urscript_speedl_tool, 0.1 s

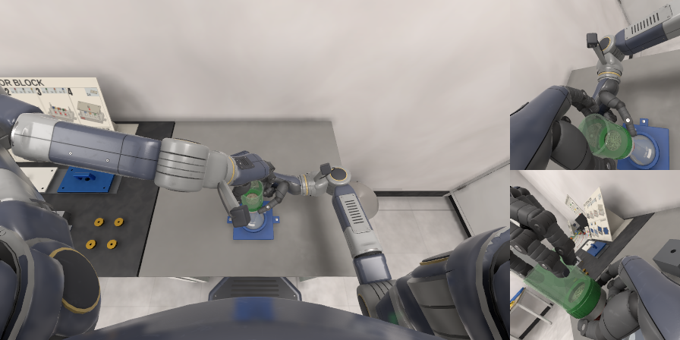R -1 554 219, -73 15 -66, -67 0 74, 30, tips 16 17 124, 15 79 125, 6 45 63, -10 43 56, -22 42 51. L -4 472 215, 0 100 -1, -79 -1 -61, 69, tips 15 -4 125, 24 -88 126, 7 -89 125, -10 -40 66, -21 -40 60. Base. Head 0 60. Camera 708, 0 87 50, 100 0 0

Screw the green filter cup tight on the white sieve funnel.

speedl(in_tool([0.000, 0.000, 0.000, 0.00, 0.00, 0.00]), a=5) # right
rq_move(217) # right
set_thumb([0.000, 0.000, 0.000]) # right
set_index([0.000, 0.000, 0.000]) # right
set_middle([0.000, 0.000, 0.000]) # right
set_ring([0.000, 0.000, 0.000]) # right
set_little([0.000, 0.000, 0.000]) # right
speedl(in_tool([0.000, 0.000, 0.000, 0.04, 0.01, -1.87]), a=5) # left
rq_move(91) # left
set_thumb([0.000, 0.000, 0.000]) # left
set_index([0.000, 0.000, 0.000]) # left
set_middle([0.000, 0.013, 0.000]) # left
set_ring([0.000, 0.000, 0.000]) # left
set_little([0.000, 0.000, 0.000]) # left
set_base([0.000, 0.000, 0.00])
set_head([0.00, 0.00])
